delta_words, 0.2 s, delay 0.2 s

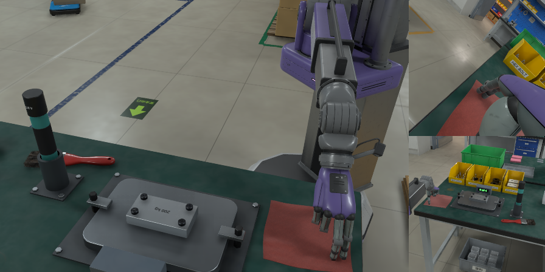R 270 611 556, 0 100 0, -14 0 -99, 93, tips 15 -11 122, 24 103 119, 6 105 123, -9 31 79, -18 32 71. Camera 1425, 0 56 83, 100 -1 0

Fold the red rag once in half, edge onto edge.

R right 0 tipaway 0t500501500i499500500m500500500r500500499l501500500
